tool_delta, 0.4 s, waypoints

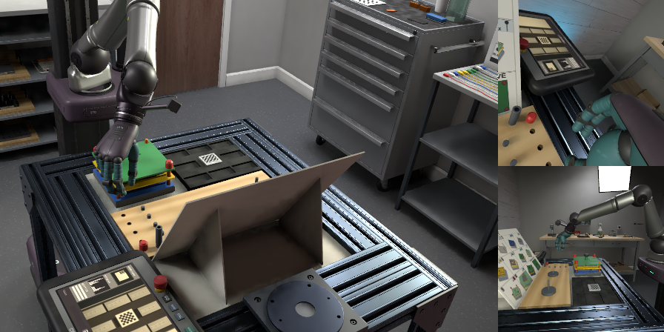R -211 668 938, 9 99 -8, -39 -4 -92, 30, tips 15 24 125, 23 69 125, 7 69 125, -10 40 66, -21 39 60. Base. Camera 1643, 5 53 84, 100 -9 0

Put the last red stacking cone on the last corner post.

R554535528497501522500t500500500i500501500m500500500r500500500l500500500 B500500500
